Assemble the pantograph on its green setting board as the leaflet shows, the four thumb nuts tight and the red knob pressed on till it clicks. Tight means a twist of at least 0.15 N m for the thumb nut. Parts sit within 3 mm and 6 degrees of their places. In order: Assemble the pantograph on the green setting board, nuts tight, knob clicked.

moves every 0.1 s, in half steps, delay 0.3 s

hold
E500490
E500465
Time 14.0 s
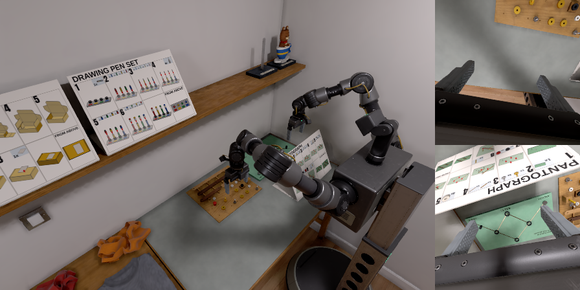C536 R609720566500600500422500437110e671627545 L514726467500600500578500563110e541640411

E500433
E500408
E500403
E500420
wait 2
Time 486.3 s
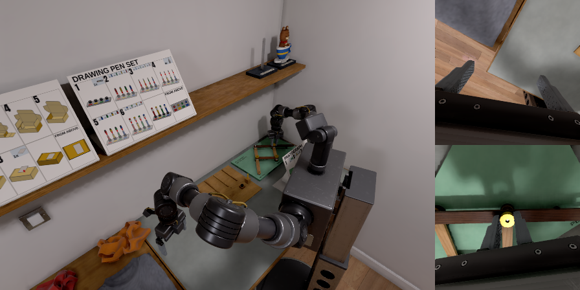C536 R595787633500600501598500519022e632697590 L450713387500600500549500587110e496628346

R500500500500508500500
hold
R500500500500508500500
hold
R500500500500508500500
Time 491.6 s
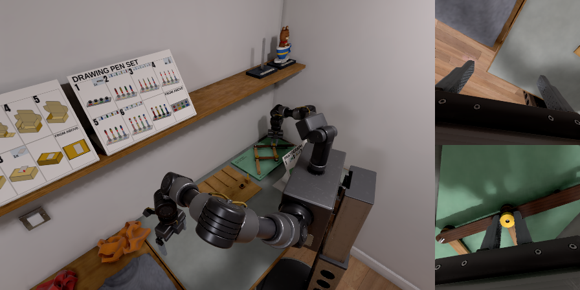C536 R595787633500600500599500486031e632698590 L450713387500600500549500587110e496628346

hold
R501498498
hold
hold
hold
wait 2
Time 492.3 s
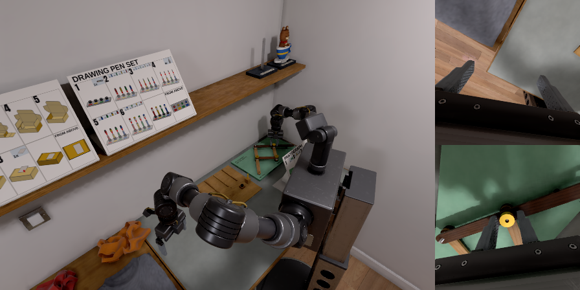C536 R595787633500600500599500485033e632697590 L450713387500600500549500587110e496628346

R498502499
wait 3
R500496500
R500492500
R500486500
R500480500
R498474499
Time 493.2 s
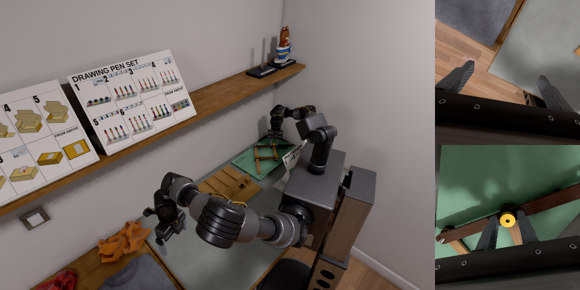C536 R595787633500600500599500485033e632697590 L450713387500600500549500587110e496628346

R497472496
R491470487500498500500e509480500
R483468476500496500500
R473468464500492500500e508474497
R467472454500492500500
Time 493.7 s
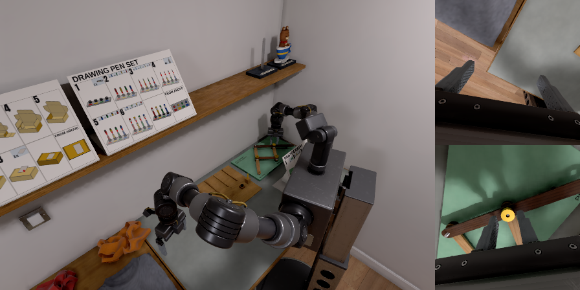C536 R595782633500600500599500485033e633695590 L450713387500600500549500587110e496628346

R458478441500490500500e500476500 Le497498501
R452486431498488499500
R446492424498486499500e486482502
R447498422498486499500
R444498420500484500500
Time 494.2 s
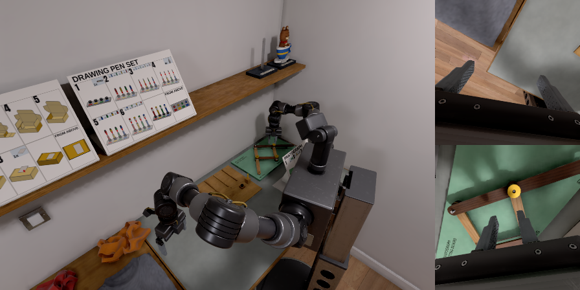C536 R587775622500600501600500492033e634689589 L450713387500600500549500587110e496628346

R442500420500484500500
R444500420500486500500e461484503
R444500419497486501500
R444500420497484501500
R443500418499484502500
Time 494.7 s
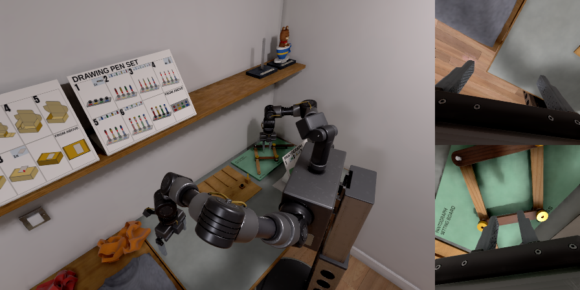C536 R573775603500600501600499504033e628687590 L450713387500600500549500587110e496628346

R443502418500486500500e437488500
R443498418500486500500
R442498420498484499500
R443500418498484499500
R444500419499486502500
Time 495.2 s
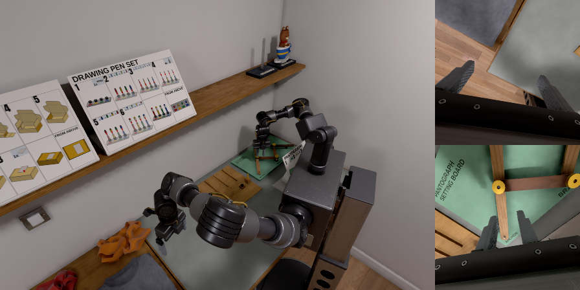C536 R559775583500600501599500516033e613684590 L450713387500600500549500587110e497628346

R444500420499486502500
R444500420500486500500e414490480
R442500420498484499500
R442500420500484500500
R443500418500486500500e411488463
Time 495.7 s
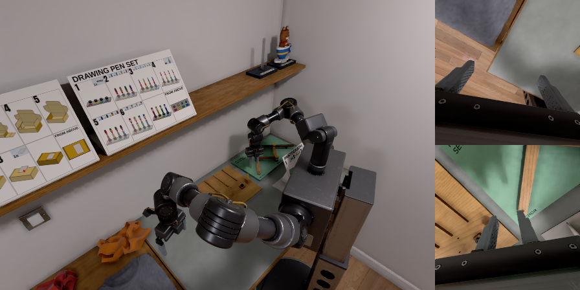C536 R545775564500600501596500529033e594683587 L450713387500600500549500587110e496628346

R444500419500486500500e411476455
R445502421500486500500
R445504421499486502500
R447508422499488502500
R447508422500488500500e424504446
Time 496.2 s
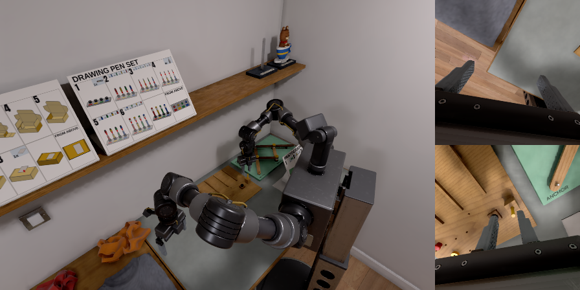C536 R532775544500600501591499540033e572680577 L450713387500600500549500587110e497628346

R449508423500490500500
R449508423500490500500
R449510423500488500500
R447508422500488500500
R448506425499488502500e443502431
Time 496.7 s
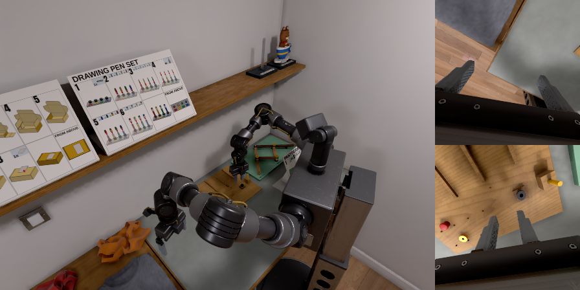C536 R519777525500600501587499549033e553682564 L450713387500600500549500587110e496628346

R452506427499490502500
R453508432499490502500
R458512437500490500500
R462518445500492500500
R469520455500494500500
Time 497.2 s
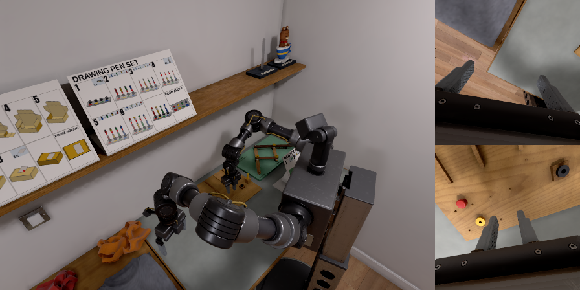C536 R506779507500600501582500557033e540683548 L450713387500600500549500587110e496628346

R472522466499496502500
R479522474499496502500
R486524479
R491522487
R495522493
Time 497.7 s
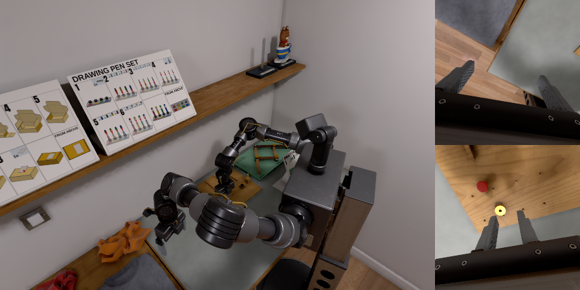C536 R498783495500600501578500562033e533688536 L450713387500600500549500587110e496628346

R498516499500500500500
R500510500
R500504500
hold
hold
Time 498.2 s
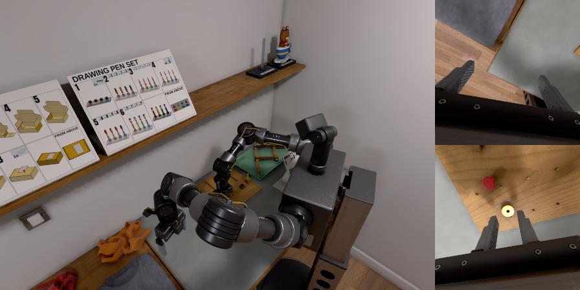C536 R496788493500600501578500563033e531691534 L450713387500600500549500587110e496628346

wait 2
R503502499
R503506499
R503510499
R500512500
R500512500
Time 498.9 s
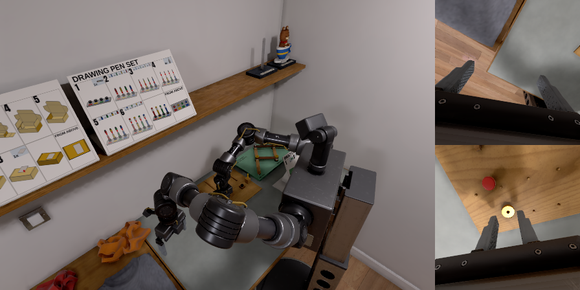C536 R496789493500600501578500563033e531692534 L450713387500600500549500587110e496628346

R502512501
R503512499
R502512501
R500512500
R500512500
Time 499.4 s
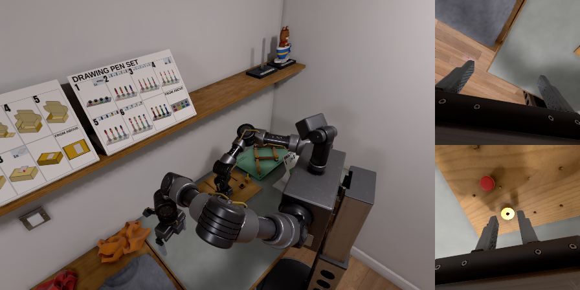C536 R496792493500600501578500563033e531694533 L450713387500600500549500587110e496628346

R501512498
R503512499
R503512499
R500510500
R500508500
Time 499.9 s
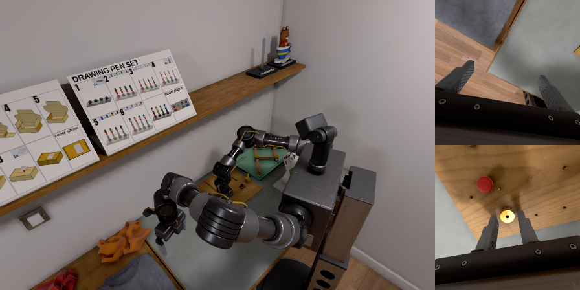C536 R496795493500600501578500563033e531696533 L450713387500600500549500587110e496628346

hold
hold
R499500502
hold
hold
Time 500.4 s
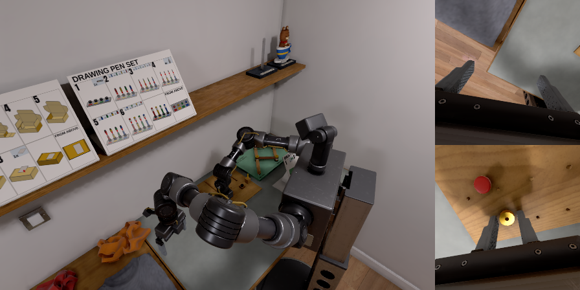C536 R497797493500600501578500563033e531698533 L450713387500600500549500587110e496628346

R500500500500500500467
hold
hold
hold
hold
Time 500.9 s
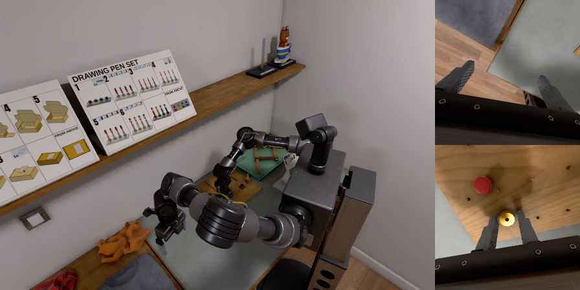C536 R496797493500600501578500563030e531698533 L450713387500600500549500587110e496628346

hold
R502498501
R502494501
R500490500
R500488500
R500486500
R500486500
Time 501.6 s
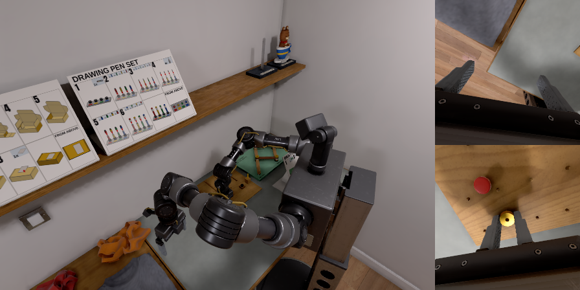C536 R497796493500600501578500563023e531697533 L450713387500600500549500587110e496628346

R501484498
R502482501
R502476505e501478507
R502472510498502499500
R503466513498504499500
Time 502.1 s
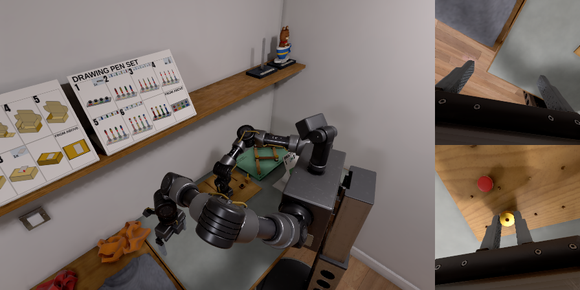C536 R497792493500600501578500563023e531695533 L450713387500600500549500587110e496628346

R507462517500506500500
R509458522500508500500
R512460530500510500500
R516464539500512500500
R521470548500514500500
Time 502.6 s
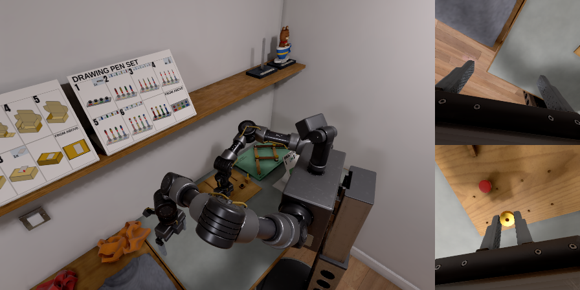C536 R498784496500600500580500560023e533688538 L450713387500600500549500587110e496628346

R523474556501516498500
R526478564501520498500e535478551
R530482569500522500500
R534486575500522500500
R534490580500522500500
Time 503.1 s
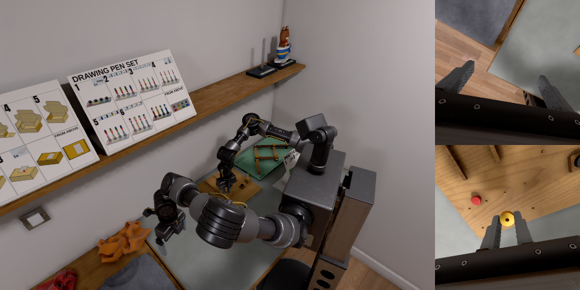C536 R502777508500600500587500549023e540683548 L450713387500600500549500587110e496628346

R535494587500524500500
R538496590500526500500
R539498591500528500500
R542498590501528498500e565496557
R544500591501528498500
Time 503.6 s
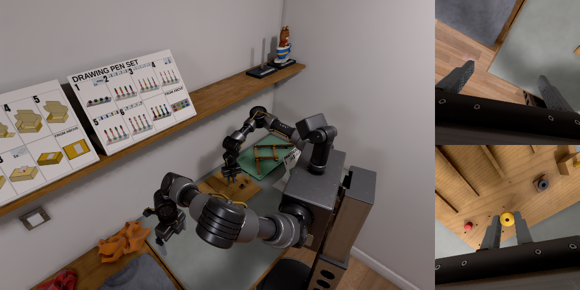C536 R511775528500600500595500531023e553682564 L450713387500600500549500587110e496628346

R541500592500528500500
R543502593500528500500
R543500593500528500500e570498539
R543500593500528500500
R541500592500526500500
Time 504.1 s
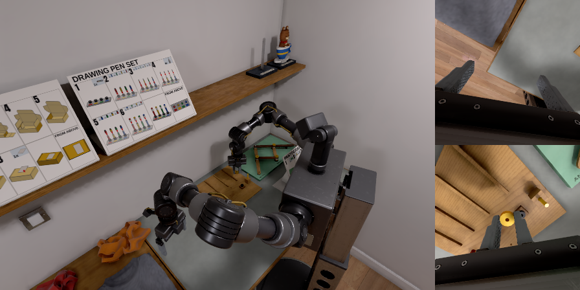C536 R521775550500600500600500507023e570682577 L450713387500600500549500587110e496628345

R539498591500526500500
R539500591503526499500
R541500592503524499500
R540502589500520500500e549500518
R540502585500514500500
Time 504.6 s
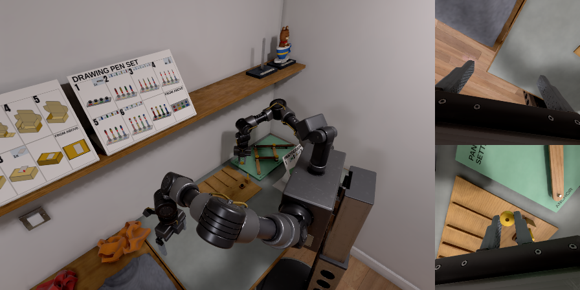C536 R531775572500600500599500485023e586683584 L450713387500600500549500587110e497628346

R539500582502510501500
R539502580
R538498581
R537498579
R538498577
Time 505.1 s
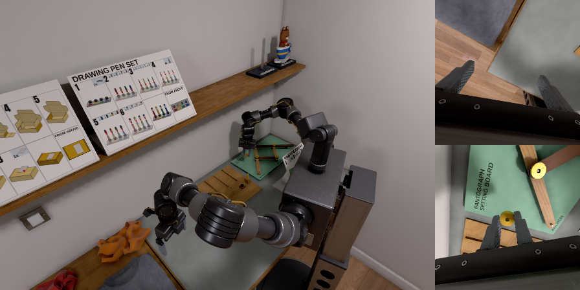C536 R541775593500600500596500474023e597683588 L450713387500600500549500587110e496627345

R539500578
R539500578e511498501
R537500574
R534498571
R530498564
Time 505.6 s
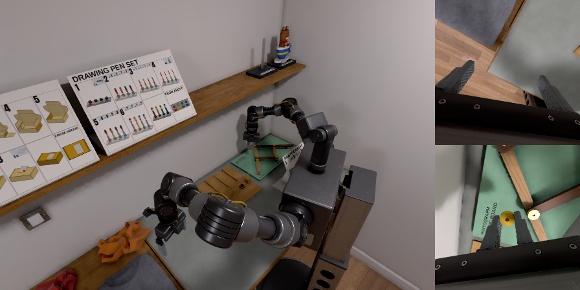C536 R550775612500600500596500474023e602684589 L450713387500600500549500587110e496628346

R530502557
R523502547
R518502540
R513500531
R509500522
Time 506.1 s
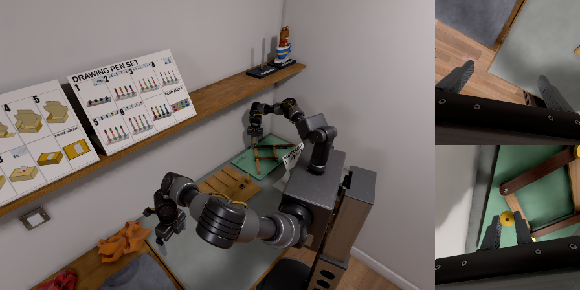C536 R558775627500600500596500474023e601685589 L450713387500600500549500587110e496628346

R506500514
R504502509
hold
hold
hold
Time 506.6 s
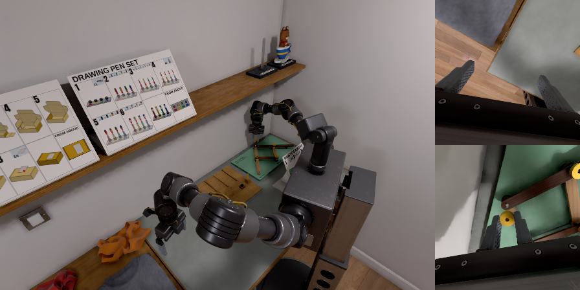C536 R560775633500600501596500474023e599686588 L450713387500600500549500587110e496628346

hold
R500500500
R501504503
R501508503
R500510500
R498510499
R500512500
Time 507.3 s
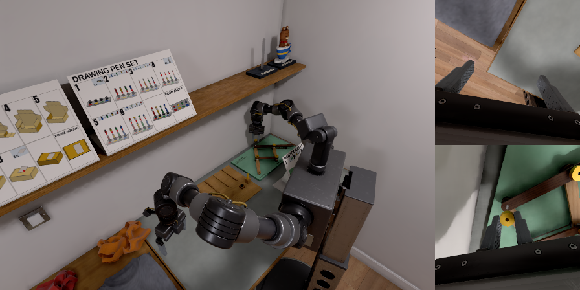C536 R560776633500600501596500474023e598687588 L450713387500600500549500587110e496628346

R502512501
R503512499
R500512500
R500512500
R500512500
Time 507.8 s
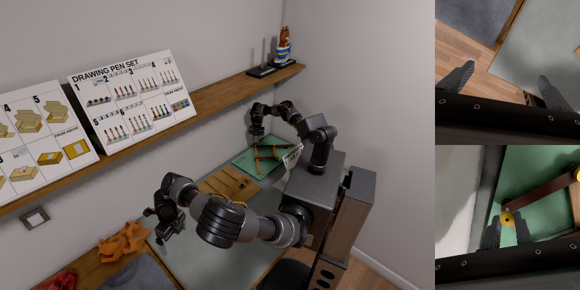C536 R560779633500600501596500474023e598689588 L450713387500600500549500587110e496628346

R500510500
R500510500
R500510500
R502508501
R500504500
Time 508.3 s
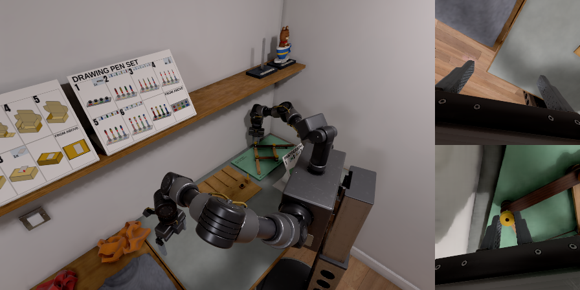C536 R560782633500600501596500474023e597690588 L450713387500600500549500587110e496628346

R500504500
hold
R500504500
R500504500
R500504500
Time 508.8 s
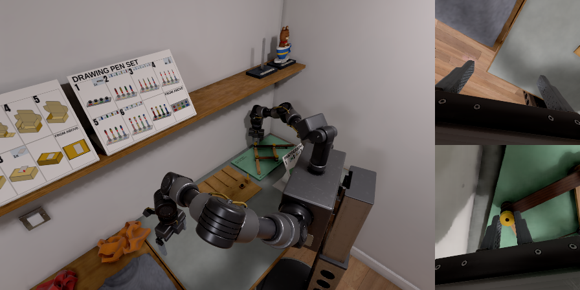C536 R560784633500600501596500474023e597692588 L450713387500600500549500587110e496628346

R500502500
R500502500
R500502500
R500504500
R500504500
